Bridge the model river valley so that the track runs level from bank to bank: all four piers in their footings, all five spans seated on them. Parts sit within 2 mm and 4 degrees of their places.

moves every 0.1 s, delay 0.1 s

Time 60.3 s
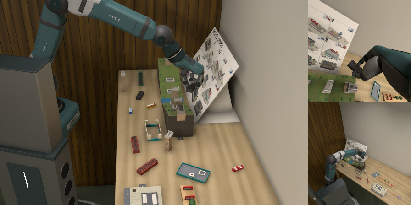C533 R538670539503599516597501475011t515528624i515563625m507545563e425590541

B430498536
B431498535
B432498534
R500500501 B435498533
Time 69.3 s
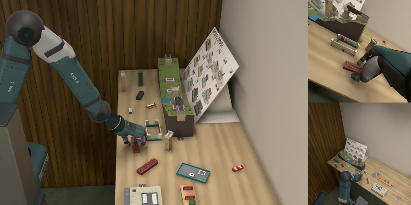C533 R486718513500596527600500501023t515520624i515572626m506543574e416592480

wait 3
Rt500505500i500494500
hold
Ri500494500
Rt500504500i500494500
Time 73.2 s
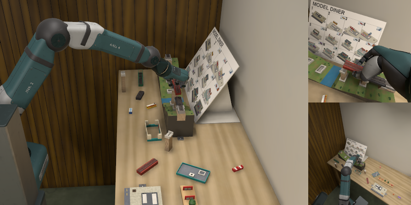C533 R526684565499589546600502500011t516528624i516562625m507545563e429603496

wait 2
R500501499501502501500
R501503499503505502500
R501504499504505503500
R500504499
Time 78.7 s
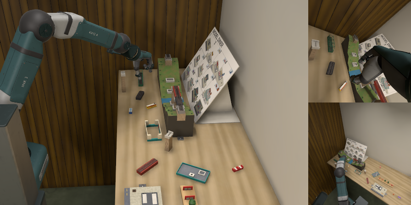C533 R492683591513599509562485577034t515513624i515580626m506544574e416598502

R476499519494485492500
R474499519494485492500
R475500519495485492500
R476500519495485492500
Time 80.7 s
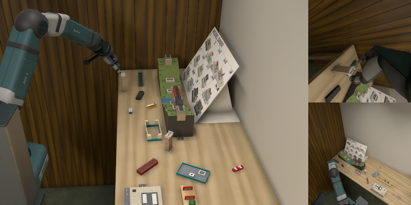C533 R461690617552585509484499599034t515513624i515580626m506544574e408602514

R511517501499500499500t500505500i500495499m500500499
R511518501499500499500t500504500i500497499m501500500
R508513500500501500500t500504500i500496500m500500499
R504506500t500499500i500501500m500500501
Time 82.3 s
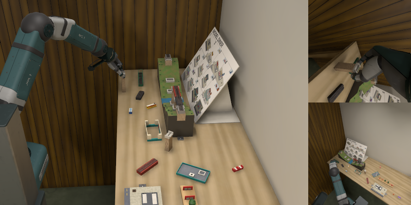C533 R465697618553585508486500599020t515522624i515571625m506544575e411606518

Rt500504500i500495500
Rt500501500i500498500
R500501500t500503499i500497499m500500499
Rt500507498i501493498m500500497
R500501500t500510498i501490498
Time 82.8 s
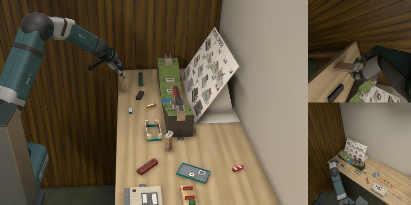C533 R465697618553585508486500599017t515524624i515569626m506544575e411606518

R500501500t501510498i501491498m500500497
Rt501510498i501490498m500500497
R500502500m500500497
Rm500500497
R500501500m500500497
R501501500499502502500
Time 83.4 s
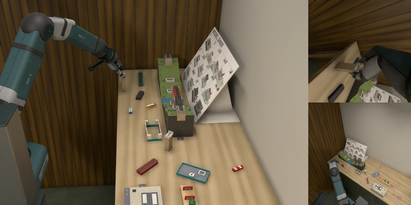C533 R465698618553585508486500599016t515525624i515567625m506544568e411606518

R501501500499505506500m500500497
R502500501499509510500
R502501501499512512500m500500497
R503501501500513513500
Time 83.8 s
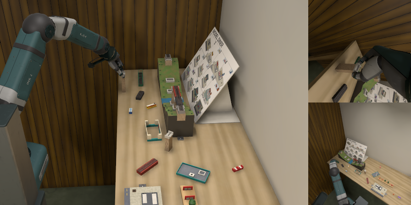C533 R465697618544590502495500600016t515525624i515567625m506544565e411607519

R503501501501514513500
R502501501501514513500t502510498m500501499
R502502500502514512500
R503502500502515512500
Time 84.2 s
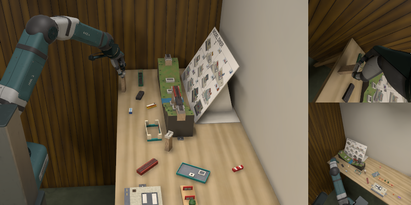C533 R466697618524597496518500598016t514525624i515567625m506545563e413609520

R503502500503515512500
R502502500504515511500
R502502499504515510500
R502502499505516510500
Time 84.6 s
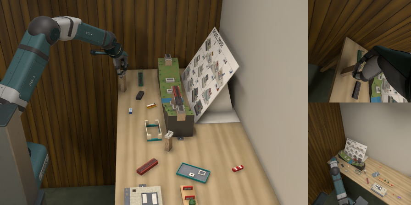C533 R466698618509600497537500593015t515526624i515567625m506545563e414610521

R502502499505516510500
R502502499506515510500
R502502499506515509500
R502503498507515509500
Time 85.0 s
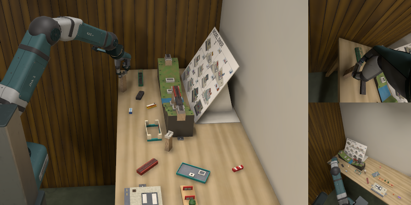C533 R466698618494600504558500582016t515525624i515567625m506545563e415610520

R501503498508516509500
R501503498508515508500
R501503498509515508500
R501503498510515508500
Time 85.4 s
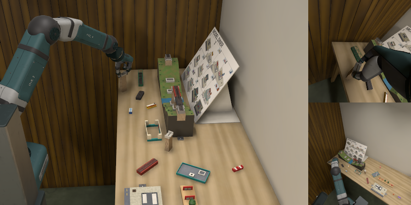C533 R466698618484597518575500567016t515525624i515567625m506545563e415608519

R501503497510514507500
R500503498511513507500
R500504498511513507500
R500504498512513507500
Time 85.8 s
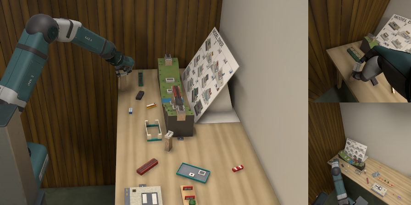C533 R466698618479591537587499550016t516525624i515567625m506545563e415607517

R500504498514512506500
R499504498514511506500
R499504498514511506500
R499504499514509505500
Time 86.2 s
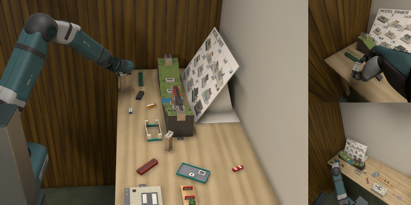C533 R466699617479579557594500534016t516525624i515567625m506545563e414605516

R499504499512507503500
R500504499508504502500
R500503500
hold
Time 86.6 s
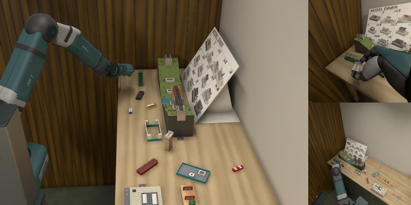C533 R466699617482569570597500525016t517525624i515567625m506545563e414606516

hold
hold
R500488500
R502474500500500500500
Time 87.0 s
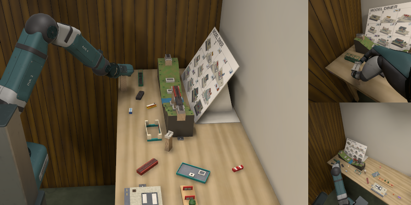C533 R466699618482569570597500525016t517526624i515567625m506545563e415606516

R510462498500501500500
R521458495498502499500
R535468493497504499500t499510498
R545483491496505499500
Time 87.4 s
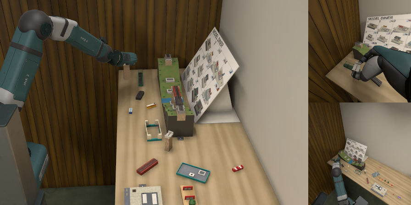C533 R473683616484570569597500523016t516525624i515567625m506545563e412601510

R549494490495505499500
R550499489495505499500
R551500489496505499500
R553499489496504498500
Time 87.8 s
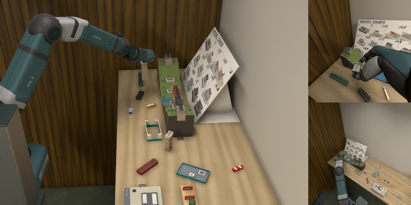C533 R493681613489575565599500516016t514525624i515567625m506545563e419604510

R554499488495504499500
R552500488495504499500
R544506489497503499500
R533513491498503499500
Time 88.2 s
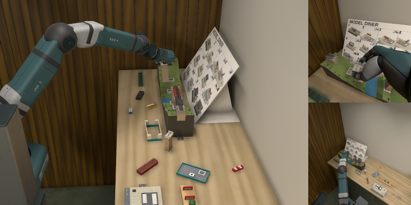C533 R516681609494580560599500510015t514526624i515567625m506545563e429612513

R519517495t502510498i502489497
R508517498t501507499i501493499
R502512500500500500500t501504499i500496499m500500501
R500507500i500496499m500499502
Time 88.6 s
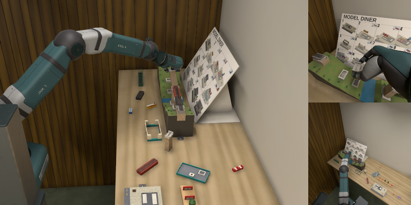C533 R523688607495581559600500508015t515526624i515567625m506545563e435618514

Rm500499503
hold
hold
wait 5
R500501499501501502500
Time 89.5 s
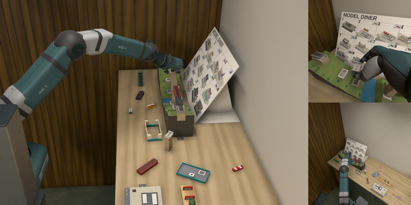C533 R523689607495581559600500508015t515526624i515567625m507544566e435619515

R499503497502504505500
R499504497502505505500
R500503498
R500503499
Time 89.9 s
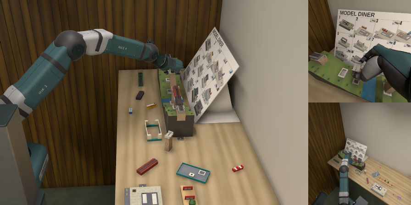C533 R522690606494579561600505504015t515526624i515567625m507544566e436619515

R500503500500500500500
R500504501
R500505501
R500505500
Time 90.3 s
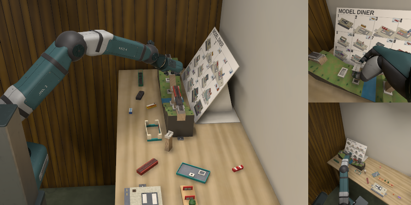C533 R523692606494579561600505503015t515526624i515567625m507544566e436620515

R500506499t501505499i501495499m500500501
R500500500t501506499i501494499
R500497501t501506499i501493499m500501499
hold
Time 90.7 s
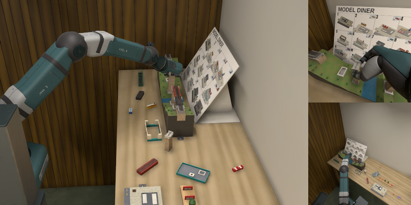C533 R523693606494579561600505503012t516527624i515566625m507544566e436620515

Rm500501498
Rt500505499
Rt500506499
hold
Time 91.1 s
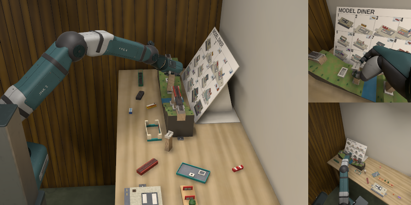C533 R523692607494579561600505503013t516527624i515565625m507545564e436620515

R500501501499500501500
R500502503498500502500
R500502503
R500503501
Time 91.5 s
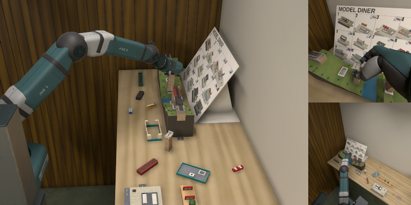C533 R523693607492580560600507503012t515528624i515565625m507545564e437621516

R500504500
R500505499
R500506498t500507499i501493498m500500499
R500500501t500508498i501492497
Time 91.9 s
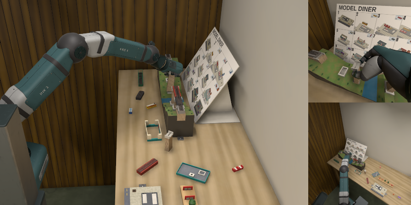C533 R523694607492580560600507503012t516528624i516565625m507545564e437622516

Ri501492498
R500498501m500500499
hold
R500499500500500500500
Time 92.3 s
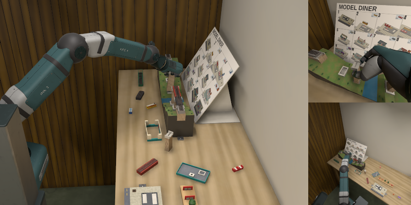C533 R522694608492580560600507503012t516528624i516565625m507545563e437622516

hold
R500500501
R500500502499500501500t500509498i501491498
hold
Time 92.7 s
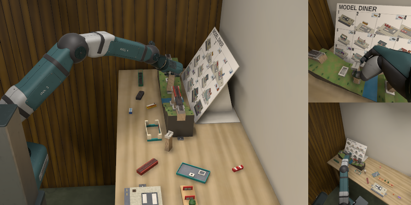C533 R523694608492580559600508503012t516528624i516565625m507545563e437622516

R500501500
R500502499
R500504498
R500505498
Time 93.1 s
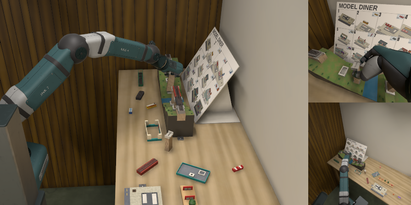C533 R523694608491580559600508503012t515528624i515565625m507545563e437622517

R500505497
R500500501
hold
R500501502
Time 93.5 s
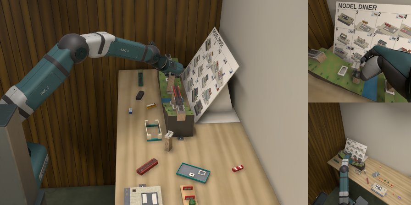C533 R523694608491580559600508503012t516528624i515565625m507545563e437622516

hold
hold
hold
R499501498502500498500
R499500496503500496500
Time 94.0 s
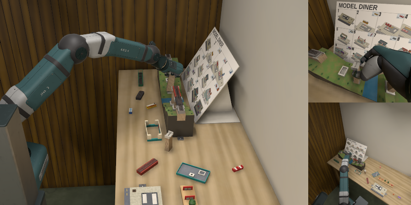C533 R523695608491580559600508503012t516528624i515565625m507545563e437623517

R499499496504500496500
R500499498503501497500
R500499498502500498500
R500499499501500498500
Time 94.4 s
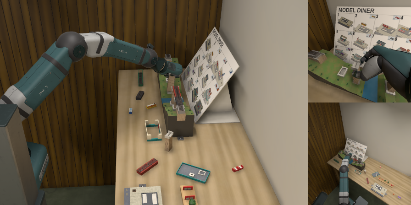C533 R523694607496578563600503503012t516528624i515565625m507545563e436620515

R500498499501500499500
hold
R500499500
hold
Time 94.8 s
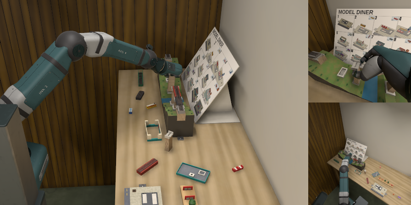C533 R523694606497577564600502503012t515528624i515565625m507545563e436619515

hold
hold
R500500500501500499500
R500501500503501497500
